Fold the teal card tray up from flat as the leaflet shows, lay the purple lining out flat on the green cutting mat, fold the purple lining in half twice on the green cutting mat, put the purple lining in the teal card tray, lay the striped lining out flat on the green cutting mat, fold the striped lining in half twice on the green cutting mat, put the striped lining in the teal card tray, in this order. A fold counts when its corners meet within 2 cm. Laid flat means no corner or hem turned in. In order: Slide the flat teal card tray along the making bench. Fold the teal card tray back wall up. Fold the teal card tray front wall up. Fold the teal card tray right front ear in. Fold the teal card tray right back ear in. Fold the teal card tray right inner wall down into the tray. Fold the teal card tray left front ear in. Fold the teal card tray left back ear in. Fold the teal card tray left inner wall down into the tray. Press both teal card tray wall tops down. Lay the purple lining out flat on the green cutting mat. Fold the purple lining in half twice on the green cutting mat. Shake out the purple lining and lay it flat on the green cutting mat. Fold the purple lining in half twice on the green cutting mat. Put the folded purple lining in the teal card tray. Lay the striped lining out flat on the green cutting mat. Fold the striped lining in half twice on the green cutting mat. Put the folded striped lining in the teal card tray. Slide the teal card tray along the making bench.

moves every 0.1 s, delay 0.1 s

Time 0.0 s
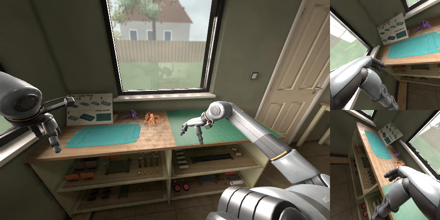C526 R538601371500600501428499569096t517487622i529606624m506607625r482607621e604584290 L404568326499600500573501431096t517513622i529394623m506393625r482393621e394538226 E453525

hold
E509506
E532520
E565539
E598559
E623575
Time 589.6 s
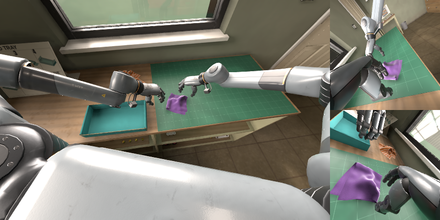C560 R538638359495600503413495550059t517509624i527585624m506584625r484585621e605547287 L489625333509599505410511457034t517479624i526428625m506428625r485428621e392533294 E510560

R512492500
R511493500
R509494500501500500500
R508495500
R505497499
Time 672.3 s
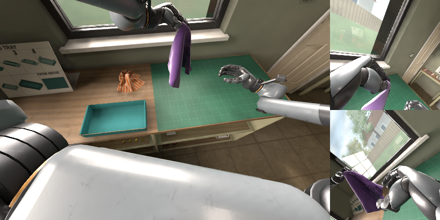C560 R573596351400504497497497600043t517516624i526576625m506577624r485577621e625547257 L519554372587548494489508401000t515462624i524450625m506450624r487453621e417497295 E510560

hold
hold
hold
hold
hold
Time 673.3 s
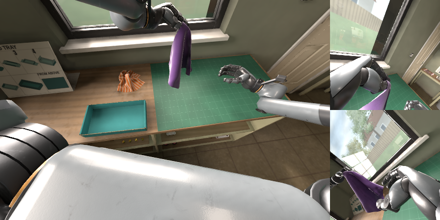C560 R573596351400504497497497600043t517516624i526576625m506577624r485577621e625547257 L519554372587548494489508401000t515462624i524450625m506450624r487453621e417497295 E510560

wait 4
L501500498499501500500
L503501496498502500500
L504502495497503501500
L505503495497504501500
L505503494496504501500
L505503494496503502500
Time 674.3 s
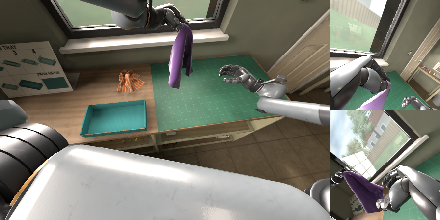C560 R573596351400504497497497600043t517516624i526576625m506577624r485577621e625547257 L521555369587549488484503401000t515462624i524450625m506450624r487453621e416498296 E510560

L505503493496503502500
L506503492495504502500
L505503492495504503500e501500502
L505504493495503504500
L505505493495502504500e503499502
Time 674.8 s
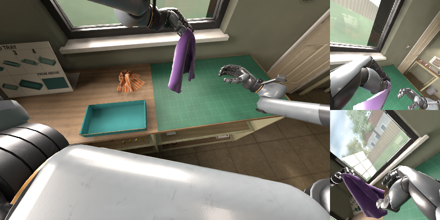C560 R573596351400504497497497600043t517516624i526576625m506577624r485577621e625547257 L524557365583551478478494403000t515462624i524450625m506450624r487453621e418498297 E510560

L505505493495502504500
L504505493495502504500
L503505495495501505500
L503506495495501506500
L503506496495500506500e507496501
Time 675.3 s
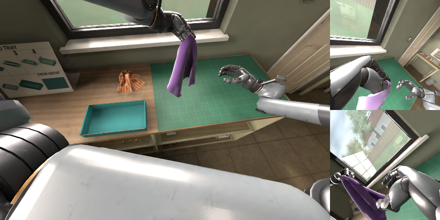C560 R573596351400504497497497600043t517516624i526576625m506577624r485577621e625547257 L526560362578555470476482405000t515462624i524450625m506450624r487453621e421497298 E510560

L502505496496499506500
L501505497496499506500
L501505498496498506500
L501505499497497507500e512492497
L502503500498496506500
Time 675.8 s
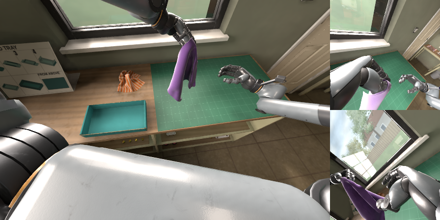C560 R573596351400504497497497600043t517516624i526576625m506577624r485577621e625547257 L526563360572561467480473406000t515462624i524450625m506450624r487453621e425494298 E510560

L501503501498496506500
L500502502499495506500
L499502503500494506500e515488493
L500501503500494505500
L500500504501494504500
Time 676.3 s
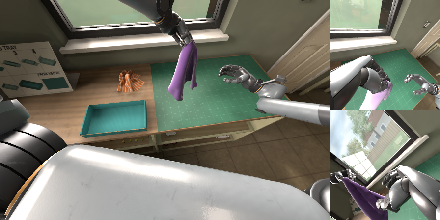C560 R573596351400504497497497600043t517516624i526576625m506577624r485577621e625547257 L527565361568568471491469405000t515462624i524450625m506450624r487453621e433488295 E510560

L500499505502493504500
L500498506502493504500e520489489
L500497506502493503500
L499497506502493503500
L499496507503493502500
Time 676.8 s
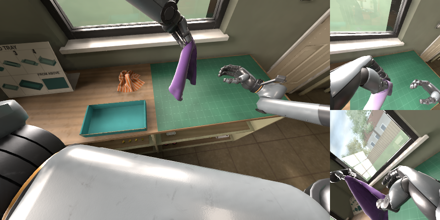C560 R573596351400503497497497600043t517516624i526576625m506577624r485577621e625547257 L526564364566573481505471405000t515462624i524450625m506450624r487453621e443482289 E510560

L499495507504492501500
L499494508504492501500e512494491
L500494506503493501500e494500500
L500495504502494500500e487502504
L499494505503494499500e487503505
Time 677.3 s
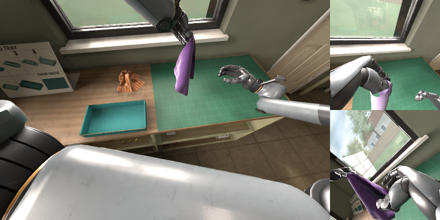C560 R573596351400503497497497600043t517516624i526576625m506577624r485577621e625547257 L526562368565576495519477405000t515462624i524450625m506450624r487453621e450479285 E510560

L499494505504495499500e489503504
L500494505504495498500
L501494504503496498500
L501495503502496498500e490504505
L500496502
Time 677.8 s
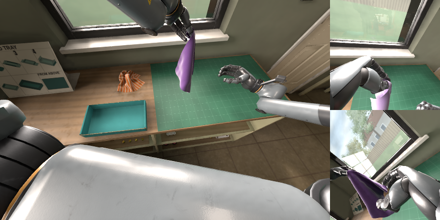C560 R573596351400504497497497600043t517516624i526576625m506577624r485577621e625547257 L526559371566575506528482406000t515462624i524450625m506450624r487453621e445480286 E510560

L499498501501499500500
L500499500
hold
hold
hold
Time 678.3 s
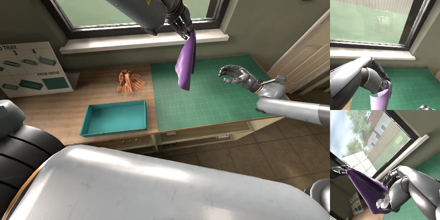C560 R573596351400504497497497600043t517516624i526576625m506577624r485577621e625547257 L526558372567574508530484406000t515462624i524451625m506450624r487453621e443481287 E510560

hold
hold
hold
hold
hold
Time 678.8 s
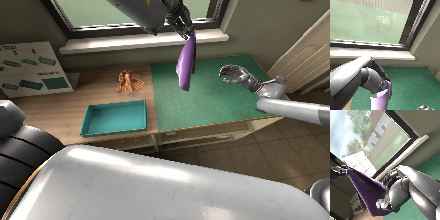C560 R573596351400504497497497600043t517516624i526576625m506577624r485577621e625547257 L526558372567574508530483406000t515462624i524451625m506450624r487453621e443481287 E510560

hold
hold
hold
hold
hold
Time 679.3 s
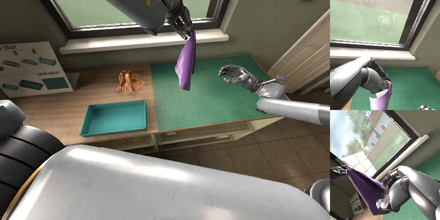C560 R573596351400504497497497600043t517516624i526576625m506577624r485577621e625547257 L526558372567574508530483406000t515462624i524451625m506450624r487453621e443481287 E510560

hold
hold
hold
hold
hold
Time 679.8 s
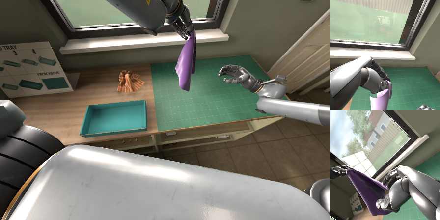C560 R573596351400504497497497600043t517516624i526576625m506577624r485577621e625547257 L526558372567574508530483406000t515462624i524451625m506450624r487453621e443481287 E510560

hold
hold
hold
hold
hold
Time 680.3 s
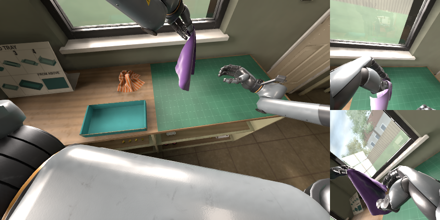C560 R573596351400504497497497600043t517516624i526576625m506577624r485577621e625547257 L526558372567574508530483406000t515462624i524451625m506450624r487453621e443481287 E510560

hold
hold
hold
hold
hold
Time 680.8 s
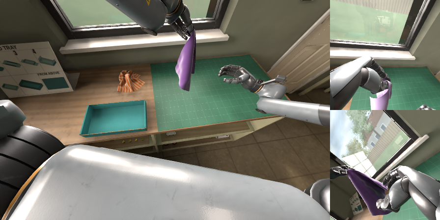C560 R573596351400504497497497600043t517516624i526576625m506577624r485577621e625547257 L526558372567574508530483406000t515462624i524451625m506450624r487453621e443481287 E510560

hold
hold
hold
hold
hold
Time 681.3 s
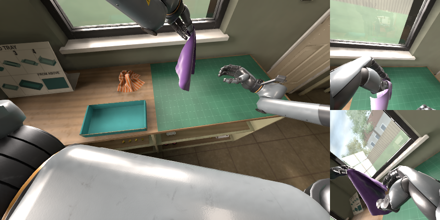C560 R573596351400504497497497600043t517516624i526576625m506577624r485577621e625547257 L526558372567574508530483406000t515462624i524451625m506450624r487453621e443481287 E510560

hold
hold
hold
hold
hold
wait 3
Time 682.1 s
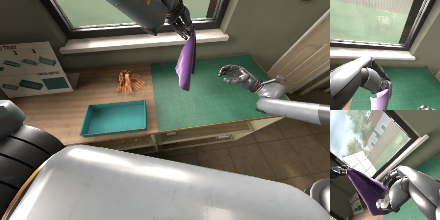C560 R573596351400504497497497600043t517516624i526576625m506577624r485577621e625547257 L526558372567574508530483406000t515462624i524450625m506450624r487453621e443481287 E510560

hold
hold
hold
hold
hold
hold
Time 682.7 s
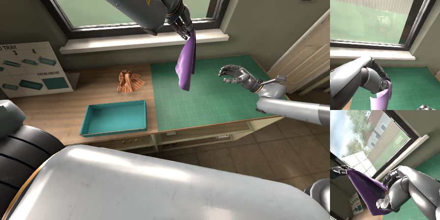C560 R573596351400504497497497600043t517516624i526576625m506577624r485577621e625547257 L526558372567574508530483406000t515462624i524450625m506450624r487453621e443481287 E510560

hold
hold
hold
hold
hold
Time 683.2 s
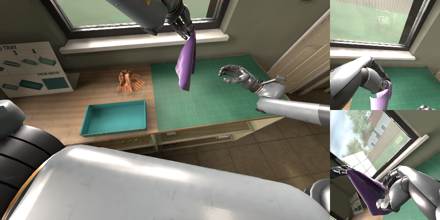C560 R573596351400504497497497600043t517516624i526576625m506577624r485577621e625547257 L526558372567574508530483406000t515462624i524450625m506450624r487453621e443481287 E510560

hold
hold
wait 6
Le496502503
L500500500e485508510
Le475516517
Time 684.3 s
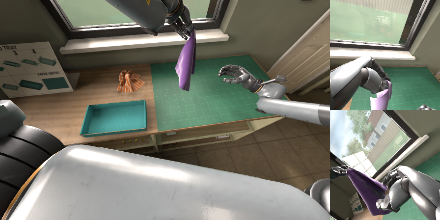C560 R573596351400504497497497600043t517516624i526576625m506577624r485577621e625547257 L526558372567574508530484406000t515462624i524450625m506450624r487453621e442481288 E510560

Le471522521
Le471525521
Le474527520
Le477528518
Le480529517
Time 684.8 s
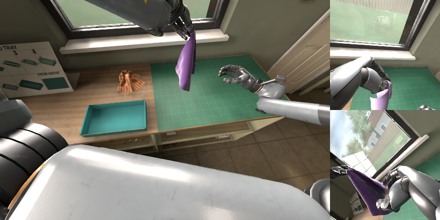C560 R573596351400504497497497600043t517516624i526576625m506577624r485577621e625547257 L526558372567574508530484406000t515462624i524450625m506450624r487453621e429493298 E510560

Le482530516
Le485530516
Le487530515
Le489531514
Le491532513
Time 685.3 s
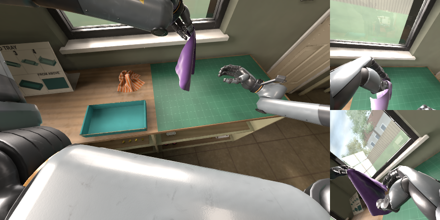C560 R573596351400504497497497600043t517516624i526576625m506577624r485577621e625547257 L526558372566574508530484406000t515462624i524450625m506450624r487453621e419512308 E510560

Le493529511
hold
hold
hold
hold
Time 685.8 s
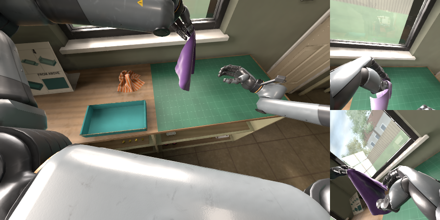C560 R573596351400504497497497600043t517516624i526576625m506577624r485577621e625547257 L526558372567574508530484406000t515462624i524450625m506450624r487453621e417519311 E510560

hold
hold
hold
hold
hold
hold
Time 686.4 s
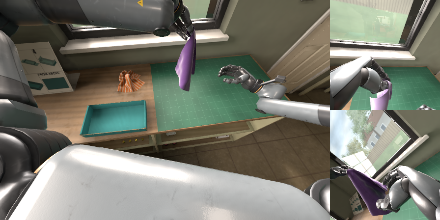C560 R573596351400504497497497600043t517516624i526576625m506577624r485577621e625547257 L526558372567574508530483406000t515462624i524450625m506450624r487453621e417519311 E510560

hold
hold
R499500501500501500500 L500499500
R497501502500503501500 L500498500500499500500
R495501503500505501500 L500498500500498500500
R494502503500506501500 L500498500500498500500
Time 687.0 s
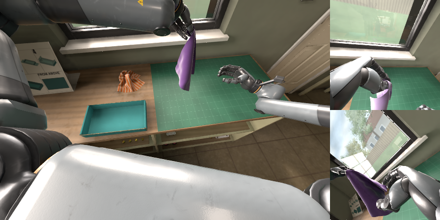C560 R572597352400503500500497600043t517516624i526576625m506577624r485577621e625547257 L526558372567574509531483406000t515462624i524450625m506450624r487453621e417519311 E510560

R494502504500507502500 L500497499500498500500
R493502505500507502500 L500497499500497500500
R492503505500508502500 L501497500500497500500
R491503505501509502500 L501497500501497500500
R492503505501508502500 L500497500501496501500
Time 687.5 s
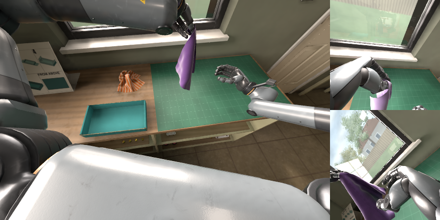C560 R568598355401499513513497599043t517516624i526576625m506577624r485577621e626549255 L527556372566574512535484408000t515462624i524450625m506450624r487453621e418519311 E510560

R492503505500508502500 L500497500500497501500
R492503505500508502500 L501497500500497500500
R491503505500508502500 L500497499500497500500
R491503505500509502500 L500497499500497500500
R491503505500509501500 L500497500500497500500
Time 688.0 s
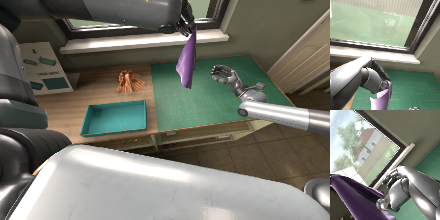C560 R563600358405495530530497595043t517516624i526576625m506577624r485577621e626553255 L527555372565574517542484410000t515462624i524450625m506450624r487453621e420517312 E510560

R492503505500508501500 L500497500501497501500
R492503505500508502500 L500497500501497501500
R492503505500508502500e497503508 L500497500500497500500
R491503506500508502500 L501497500500497500500
R491502506500508502500 L501497500500497500500
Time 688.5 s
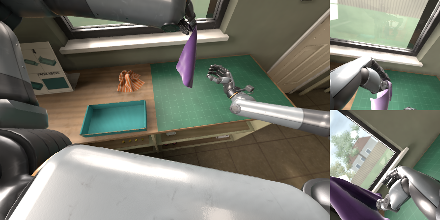C560 R559601362411492544545498590043t517516624i526576625m506577624r485577621e625555258 L527553372563575521547485413000t515462624i524450625m506450624r487453621e422516312 E510560

R491502505500508502500 L500497500500497500500
R492503505500508502500 L500497499500497500500
R492503505500508502500 L500497499501496501500
R492503505500508502500 L500497500
R493502504500506501500 L500498500500498500500
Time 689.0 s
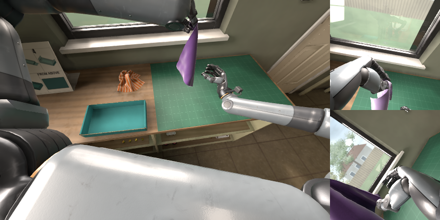C560 R555602365418489556556500583043t517516624i526576625m506577624r485577621e623558261 L527551372561575525551486415000t515462624i524450625m506450624r487453621e423515312 E510560

R495501503500505501500 L500498500500498500500
R496500502500503501500
R498501501500502500500
hold
R500500500500500500500
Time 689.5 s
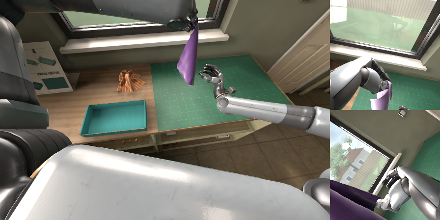C560 R553603367422488562562500578043t517516624i526576625m506577624r485577621e621560264 L527551372561575526553486416000t515462624i524450625m506450624r487453621e424515312 E510560

hold
hold
hold
hold
hold
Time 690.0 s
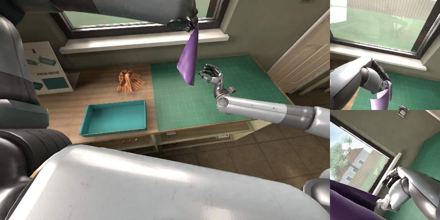C560 R553603367422488561562500579043t517516624i526576625m506577624r485577621e621560264 L527551372561575526553486416000t515462624i524450625m506450624r487453621e424515312 E510560

hold
hold
hold
hold
hold
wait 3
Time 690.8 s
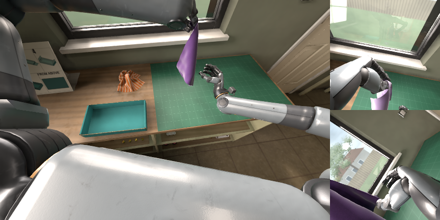C560 R553603367422488561562500579043t517516624i526576625m506577624r485577621e621560264 L527551372561575526553486416000t515462624i524450625m506450624r487453621e424515312 E510560

hold
hold
hold
R499500500t500501500i500499500
R497499503t500502500r500496500
R494499506t500506499i500497499m500499500
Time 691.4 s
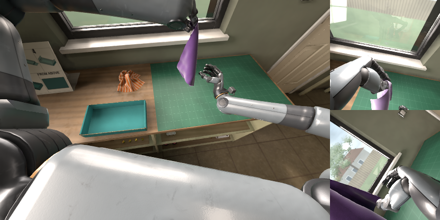C560 R553603367422488561562500579042t517517624i526576625m506577624r485576621e621560264 L527551372561575526553486416000t515462624i524450625m506450624r487453621e424515312 E510560

R491499508t500503500i500498500r500498500
R490499509t500502500r500499500
R488499510t501506499i500496500m500498500
R488498511t500499500i500499500m500500501r500499500
R487498511t500505499i500497499m500499500
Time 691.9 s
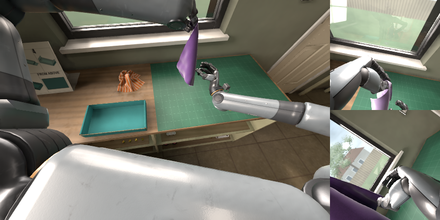C560 R547602372422488561562500579033t517523623i526572625m506575624r485573621e618563269 L527551372561575526553486416000t515462624i524450625m506450624r487453621e424515312 E510560

R487499511t500498500i500501500m500498500
R488499510
R490499509t500497501
R492499508
R493499506
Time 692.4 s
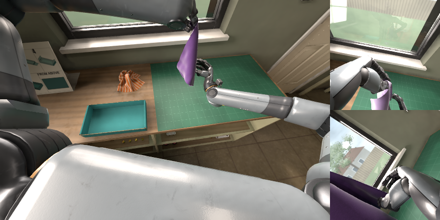C560 R541602378422488561562500579035t517521624i526573624m506573624r485573621e614565274 L527551372561575526553486416000t515462624i524450625m506450624r487453621e424515312 E510560

R496500503
R498500501
hold
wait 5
R498499501t500505500i500497500m500497500r500496500
R496499503t500506500i500496500m500495500r500495500
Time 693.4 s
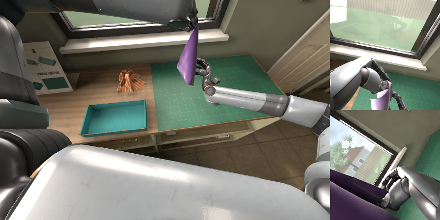C560 R540602379422488561562500579035t517521624i526573624m506573624r485573621e613565275 L527551372561575526553486416000t515462624i524450625m506450624r487453621e424515312 E510560

Ri500496500r500495500
Rt500505500i500496500m500495500r500495500
Rt500504500i500496500m500495500r500495500
Rt500504500i500496500r500495500
R500500500t500505500i500496500m500495500r500495500
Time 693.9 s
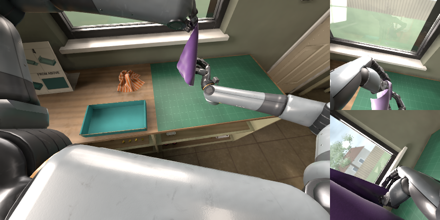C560 R539601379422488561562500579020t517529624i525566624m506565624r486565621e612565276 L527551372561575526553486416000t515462624i524450625m506450624r487453621e424515312 E510560

Rt500505500i500496500m500495500r500495500
Rt500505500i500496500m500495500r500495500
Rt500505500i500496500m500495500r500495500
Rt500505500i500495500m500495500r500495500
Rt500505500i500495500m500495500r500495500
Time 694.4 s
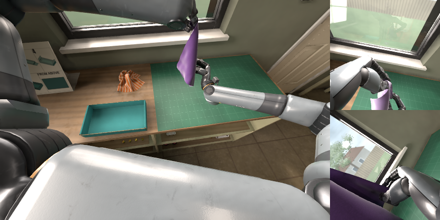C560 R539601379422488561562500579008t517535624i525561625m506559624r486558621e612565276 L527551372561575526553486416000t515462624i524450625m506450624r487453621e424515312 E510560

Rt500505500i500495500m500495500r500495500
Rt500505500i500495500m500495500r500495500
Rt500506500i500495500m500495500r500495500
Rt500508499i499494499m500494499r500496500
Rt500504499i499493499m500493499
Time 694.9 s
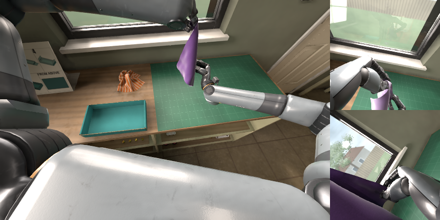C560 R539601379422488561562500579000t517538625i524555625m506554626r487550621e612565276 L527551372561575526553486416000t515462624i524450625m506450624r487453621e424515312 E510560

Rt500508498i500496499m500496498
Rt501513496i499494498m500494497
Rt501519495i499492497m500494497
Rt501520494i499493497
hold
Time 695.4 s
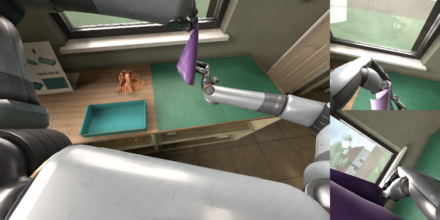C560 R539601379422488561562500579000t516538626i524551625m506552626r487548621e612565276 L527551372561575526553486416000t515462624i524450625m506450624r487453621e424515312 E510560

Rm500494497
hold
hold
hold
hold
